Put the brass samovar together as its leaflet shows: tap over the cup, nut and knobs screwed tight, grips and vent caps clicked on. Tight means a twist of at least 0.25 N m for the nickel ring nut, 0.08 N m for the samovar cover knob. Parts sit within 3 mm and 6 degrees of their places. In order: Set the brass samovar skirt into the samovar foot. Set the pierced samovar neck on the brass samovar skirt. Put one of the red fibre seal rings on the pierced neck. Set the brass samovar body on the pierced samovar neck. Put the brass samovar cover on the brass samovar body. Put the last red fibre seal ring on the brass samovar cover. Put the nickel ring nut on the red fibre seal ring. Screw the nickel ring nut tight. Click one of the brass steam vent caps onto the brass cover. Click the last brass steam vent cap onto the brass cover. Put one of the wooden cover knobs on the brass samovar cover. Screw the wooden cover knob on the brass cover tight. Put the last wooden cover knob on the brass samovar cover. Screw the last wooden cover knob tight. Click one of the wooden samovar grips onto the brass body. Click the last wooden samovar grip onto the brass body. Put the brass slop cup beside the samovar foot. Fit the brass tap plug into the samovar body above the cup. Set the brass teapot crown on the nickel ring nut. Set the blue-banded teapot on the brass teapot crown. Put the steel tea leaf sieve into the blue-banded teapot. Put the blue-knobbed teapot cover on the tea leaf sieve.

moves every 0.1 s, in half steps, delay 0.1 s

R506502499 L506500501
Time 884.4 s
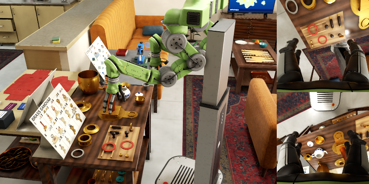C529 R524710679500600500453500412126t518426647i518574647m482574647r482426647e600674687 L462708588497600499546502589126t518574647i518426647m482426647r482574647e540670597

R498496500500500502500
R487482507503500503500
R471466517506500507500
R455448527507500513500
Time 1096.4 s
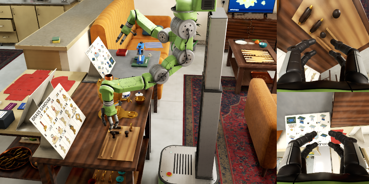C529 R457688799449585510481500402030t518477647i518523647m482523647r482477646e552660747 L453748594500600500561500421038t519527646i518474647m482474646r482526646e532674616

hold
hold
hold
L506518499
L506534499
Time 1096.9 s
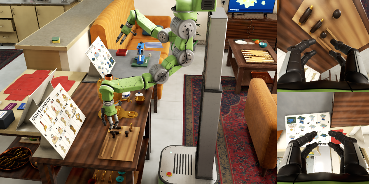C529 R457687799449585510481500402030t518477647i518523647m482523647r482477646e552660747 L453748595500600500561500421038t519527646i518474647m482474646r482526646e531675616

L506542501
L504544501
L506544501
L506538501t500498500i500503500m500502500r500498500
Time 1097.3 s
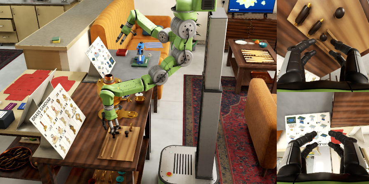C529 R457688799449585510481500402030t518477647i518523647m482523647r482477646e552660747 L453757595500600500561500421038t519527646i518474647m482474646r482526646e530676616

L508532501t500492500i500509500m500508500r500492500
L506522499t500488500i500512500m500512500r500489500
L506512499t500497500i500502500m500502500r500498500
Lt500496499i500507498m500507498r500493498
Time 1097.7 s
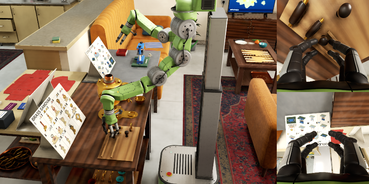C529 R457687799449585510481500402030t518477647i518523647m482523647r482477646e552660747 L453764595500600500561500421021t519519647i518481647m482482647r482519646e529677615

L506500501t500492497i500513495m500511496r500489496
Lt500488496i500518493m500516494r500484494
Li500516494r500489496
Lt500487496i500517494m500507498r500493498
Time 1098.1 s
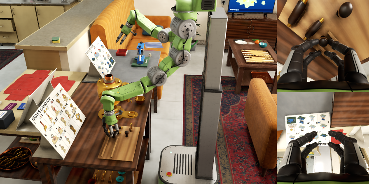C529 R457688799449585510481500402030t518477647i518523647m482523647r482477646e552660747 L453764595500600500561500421019t519518646i518483646m482493642r482507642e529677616

hold
hold
L506484501
L506466501
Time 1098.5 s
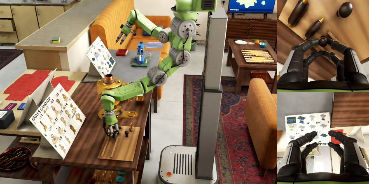C529 R457688799449585510481500402030t518477647i518523647m482523647r482477646e552660747 L453763595500600500561500421018t519517647i518483646m482494643r482506643e529677616

L503454506500494500500
L502448512500484500500
L500440522500464500500e466478506
L495432533500444498500e463476508
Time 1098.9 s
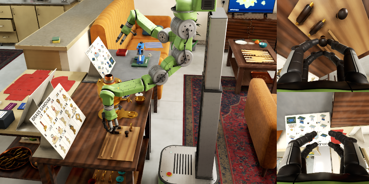C529 R457687799449585510481500402030t518477647i518523647m482523647r482477646e552660747 L453753597499600500568500426018t519517647i518483646m482494643r482506643e532675617

L493426544502432498500
L492424548502426500500
L492422550500424500500
L494420550502424498500
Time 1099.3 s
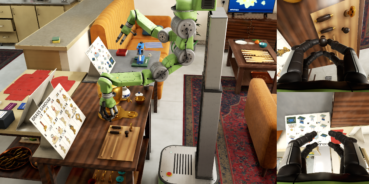C529 R457688799449585510481500402030t518477647i518523647m482523647r482477646e552659747 L450736606499600499595501469018t519517647i518483646m482494643r482506643e531669621

L494420548502424498500
L494420548502422500500
L494420548502422500500
L494422548502424500500
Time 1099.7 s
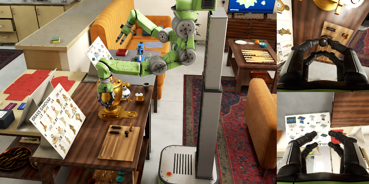C529 R457688799449585510481500402030t518477647i518523647m482523647r482477646e552659746 L447718617499600500597501526018t519517647i518483646m482494643r482506643e529659624

L496426551500424498500
L501434555500424498500
L508446561502424500500
L513460567502424500500e460468527
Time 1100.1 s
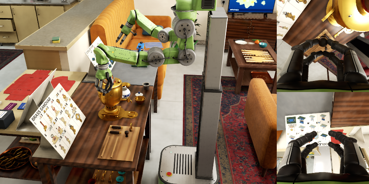C529 R457688799449585510481500402030t518477647i518523647m482523647r482477646e552659746 L445702628500600499567501574018t519517647i518483646m482494643r482506643e528648628

L520476570500428500500e460488529
L522488571500432500500e465492530
Re470498515 L524498561502444500500e466496528
L522502549502456500500e465500524
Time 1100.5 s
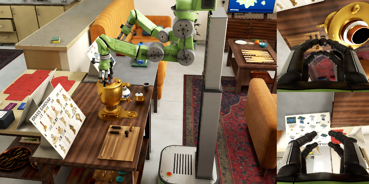C529 R457687799449585510481500402030t518477647i518523647m482523647r482477646e552659746 L447696644500600499521501598018t519517647i518483646m482494643r482506643e529646633

L517506532500470500500
L511504518500482500500
L511504506502492500500
hold
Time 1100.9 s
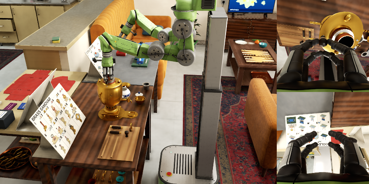C529 R457688799449585510481500402030t518477647i518523647m482523647r482477646e552660747 L449697651500600499501501600018t519517647i518483646m482494643r482506643e530645634

hold
hold
hold
hold
